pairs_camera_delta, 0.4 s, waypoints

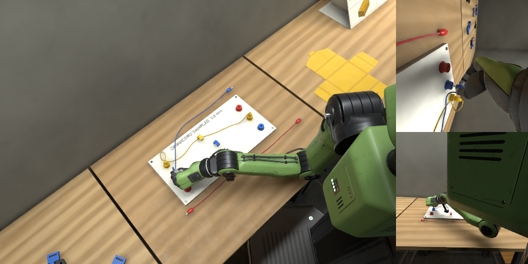R -78 149 1133, -55 -14 83, -68 65 -34, 1, tips 16 35 124, 16 58 125, 7 45 63, -11 43 56. Base. Camera 1104, -6 -50 -86

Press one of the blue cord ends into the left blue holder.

position x=+0 y=+2 z=+4 grip=-1 thumb thumb_x=+1 thumb_y=+12 thumb_z=-4 index index_x=+2 index_y=-11 index_z=-4 middle middle_x=+0 middle_y=+0 middle_z=+0 ring ring_x=+0 ring_y=+0 ring_z=+0 | base forward=+0 left=+0 turn_left=+0.0
